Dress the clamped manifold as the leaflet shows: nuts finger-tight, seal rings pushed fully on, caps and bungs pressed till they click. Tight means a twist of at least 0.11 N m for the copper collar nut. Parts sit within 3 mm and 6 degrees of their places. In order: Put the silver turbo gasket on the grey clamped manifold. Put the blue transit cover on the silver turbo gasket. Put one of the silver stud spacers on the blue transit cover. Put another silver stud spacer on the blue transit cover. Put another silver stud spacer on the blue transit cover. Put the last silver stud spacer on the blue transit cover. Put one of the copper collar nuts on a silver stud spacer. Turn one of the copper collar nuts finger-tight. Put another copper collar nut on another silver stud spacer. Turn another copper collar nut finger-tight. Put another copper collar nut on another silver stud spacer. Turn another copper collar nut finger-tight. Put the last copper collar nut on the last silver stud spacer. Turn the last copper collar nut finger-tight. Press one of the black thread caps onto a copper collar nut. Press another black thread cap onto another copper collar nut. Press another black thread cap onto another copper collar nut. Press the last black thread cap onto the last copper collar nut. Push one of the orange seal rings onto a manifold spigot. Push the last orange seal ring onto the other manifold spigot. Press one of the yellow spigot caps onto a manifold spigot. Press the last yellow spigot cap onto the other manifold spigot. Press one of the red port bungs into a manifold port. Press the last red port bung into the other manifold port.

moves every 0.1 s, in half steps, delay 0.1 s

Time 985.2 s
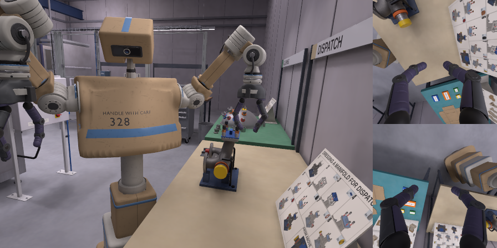C512 R411543368500600500507500600070t500457645i500543646e369471405 L555543439501600500583499444034t500526646i500475646e551470495

L502502506
L508510509500498500500
L516524513500494500500
L525538518500490500500
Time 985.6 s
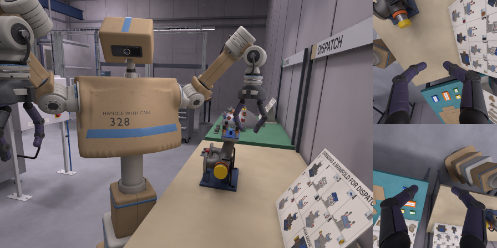C512 R411543368500600500507500600070t500457645i500543646e369470405 L556544440501600500583499445034t500526646i500475646e552471495

L536556525500484500500
L544570531500480500500
L551578533499476498500
L555582535499472498500
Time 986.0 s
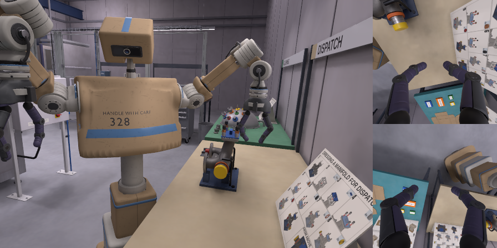C512 R412543368501600500507500600070t500457645i500543646e369471405 L563556444500600500589500454034t500526646i500475646e561478499

L559584540500466500500
L560580541500464500500
L564580543499464498500e539564525
L564576543499464498500e537572526
